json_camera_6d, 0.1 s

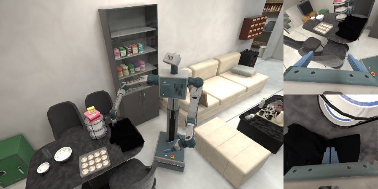R -363 391 1830, -12 84 54, -47 -52 71, 3. L 221 449 1224, -75 39 54, 47 -25 84, 110. Camera 2162, -8 -83 -55
{"right": {"position": [-0.363, 0.391, 1.830], "rotation": [-0.877, 0.166, -0.451, -0.466, -0.522, 0.714], "gripper": 0.003}, "left": {"position": [0.221, 0.449, 1.224], "rotation": [-0.468, -0.884, -0.005, 0.471, -0.255, 0.844], "gripper": 0.110}}

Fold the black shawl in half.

{"right": {"position": [-0.355, 0.369, 1.788], "rotation": [-0.881, 0.207, -0.426, -0.464, -0.556, 0.689], "gripper": 0.000}, "left": {"position": [0.221, 0.449, 1.224], "rotation": [-0.467, -0.884, -0.005, 0.471, -0.254, 0.845], "gripper": 0.110}}
